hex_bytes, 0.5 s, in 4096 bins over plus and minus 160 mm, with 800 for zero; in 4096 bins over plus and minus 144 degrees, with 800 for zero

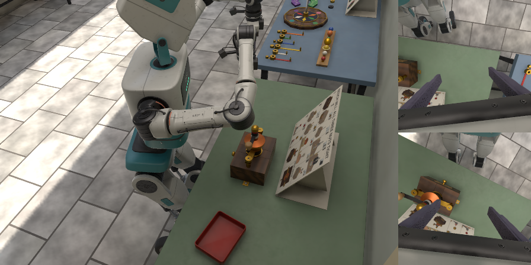R 114 822 1026, 0 100 0, 10 0 99, 128. L 171 805 1292, 0 100 0, 10 0 99, 128. Base. Camera 1093, -6 71 71, 100 8 0

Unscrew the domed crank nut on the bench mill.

80180A80280080080000080D806800800800800000800800749
